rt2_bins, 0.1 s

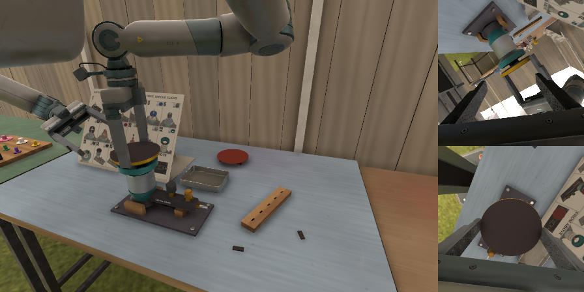R 306 33 175, -1 -2 -100, 94 35 -2, 124. L 315 179 190, -17 -97 -19, 88 -24 42, 103. Base. Camera -105 -379 431, 83 36 -42, 39 -92 -2

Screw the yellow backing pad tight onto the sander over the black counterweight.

0 128 128 128 128 128 99 16 128 128 128 128 128 128 50 128 128 128
